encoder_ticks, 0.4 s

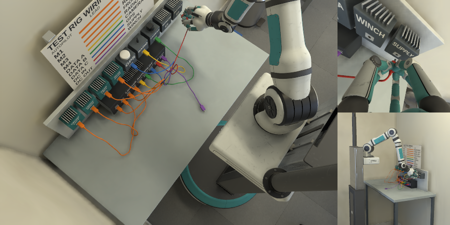R joints 38 51 117 -43 -45 118, 596 -261 1038, 81 -1 -59, -20 -95 -25, 7, tips 0 -10 141, 5 -2 138, 7 8 140, -3 14 142, -12 -11 142. Torso joints 918. Base. Camera 192 420 2126, 16 -24 -96, -79 -61 2
2479,2632,3380,1555,1534,3392,7,0,-10,141,5,-2,138,7,8,140,-3,14,142,-12,-11,142,918,0,0,2048

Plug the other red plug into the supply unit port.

2472,2634,3374,1566,1537,3391,0,0,-5,138,-1,0,133,-1,-2,132,1,-2,132,1,1,132,918,0,0,2048
